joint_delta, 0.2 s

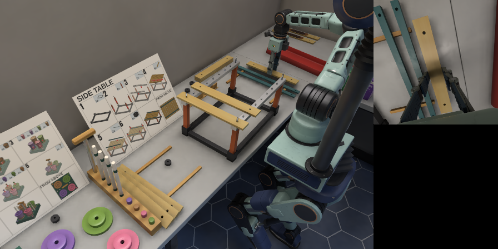R joints 91 65 74 88 -64 76 -9, 394 -417 49, 0 0 -100, 0 -100 0, 40. Torso joints 276. Base. Camera -172 908 880, 49 -55 -67, -75 -67 0

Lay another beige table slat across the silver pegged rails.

R505473535477526546486490
